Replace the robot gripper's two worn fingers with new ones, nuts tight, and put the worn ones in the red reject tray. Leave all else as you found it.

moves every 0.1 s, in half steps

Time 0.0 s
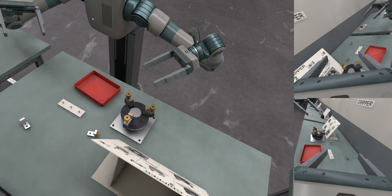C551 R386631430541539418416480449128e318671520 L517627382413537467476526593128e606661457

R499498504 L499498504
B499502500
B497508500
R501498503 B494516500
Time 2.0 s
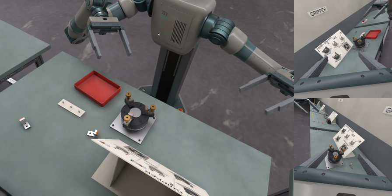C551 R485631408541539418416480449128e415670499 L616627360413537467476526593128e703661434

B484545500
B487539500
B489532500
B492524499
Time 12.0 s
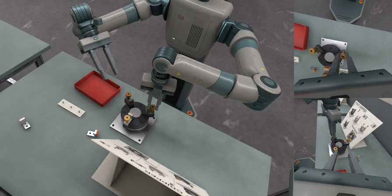C551 R479648395548567444424500435044e433660492 L526669374500600500600500493024e609610357

L502496501500352500500
L502496501499352502500e499486502
L502496501499360502500
L502496501499398502500
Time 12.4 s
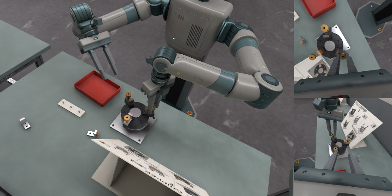C551 R479648395548567444424500435044e433660492 L526669374500600500573500569024e609608357

hold
hold
hold
hold
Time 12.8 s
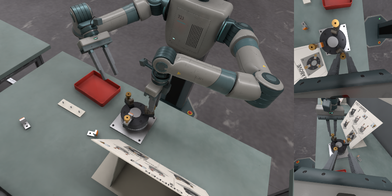C551 R479648395548567444424500435044e433660492 L526669374500600500554500584024e609607358

hold
L502496501500500500510
hold
hold
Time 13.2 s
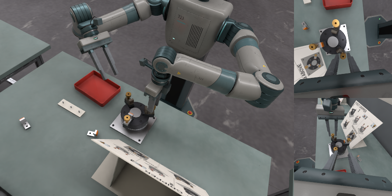C551 R479648395548567444424500435044e433660492 L526668374500600500554500584034e609607358

hold
L503500503499522502500
L503500503500564500500
L502500501500604500500
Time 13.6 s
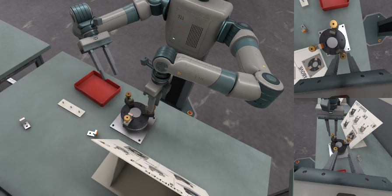C551 R479648395548567444424500435044e433660492 L526668374500600500563500578034e610608357

L502498501500628500500e494510500
L502498501500636500500
L504498501500638500500
L504500501500638500500
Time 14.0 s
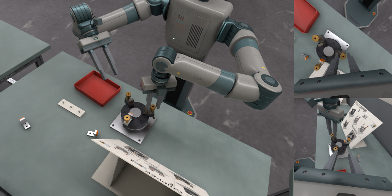C551 R479648395548567444424500435044e433660492 L526668374500600500599500515034e609609357

L502500501500640500500
L502498501500640500500e494514500
L502498501500640500500
L502498501500638500500
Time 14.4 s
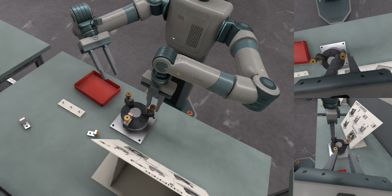C551 R479648395548567444424500435044e433660492 L526668374500600500580500441034e609612357

L501498503500638500500e496506500
L502498501500640500500
L504498501500640500500
L504498501500640500500
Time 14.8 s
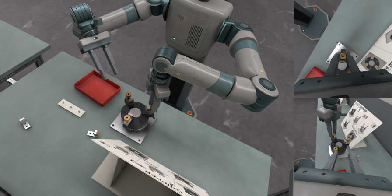C551 R479648395548567444424500435044e433660492 L526668374500600500515500401034e609613357

L504498501500640500500
L501498503500640500500
L501498503500640500500e496506500
L502500501500638500500
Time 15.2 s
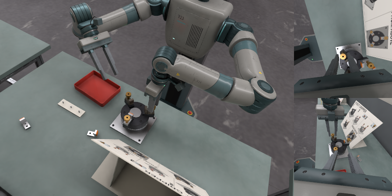C551 R479648395548567444424500435044e433660492 L526668374500600500440501420034e608615357

L502498501500638500500
L502498501500638500500
L502498501499640502500
L502498501499640502500e496506500
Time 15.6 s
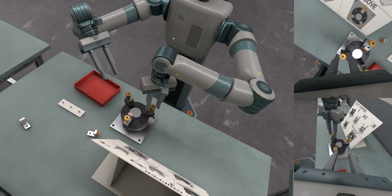C551 R479648395548567444424500435044e433660492 L526668374501600500401501485034e608616357

L504498501500640500500
L504498501500640500500
L501498503500640500500e502482501
L502500501500640500500
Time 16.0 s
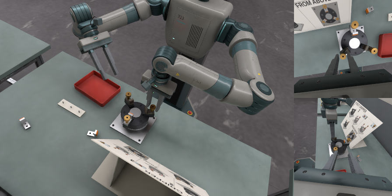C551 R479648395548567444424500435044e433660492 L526668374500600500420500560034e608616357

L502498501500638500500e502482501
L504498501500616500500
L502498501500574500500
hold
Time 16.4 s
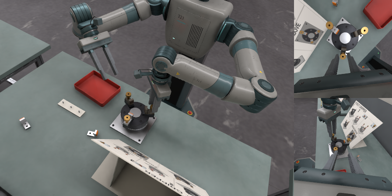C551 R479648395548567444424500435044e433660492 L526668374500600499474501597034e608614357

hold
L502498501500502500466
hold
hold
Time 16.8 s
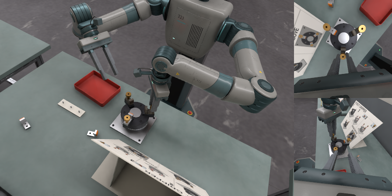C551 R479648395548567444424500435044e433660492 L526668374501600500479501598024e608614357

L504498501
L504498501500476500500
L504498501500436500500
L504498501499398502500
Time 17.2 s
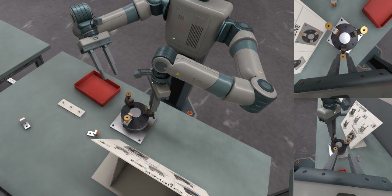C551 R479648395548567444424500435044e433660492 L526668374501600500467501595024e608614357

L504498501499376502500e502490501
L504498501499366502500
L504498501500364500500
L503498503500364500500
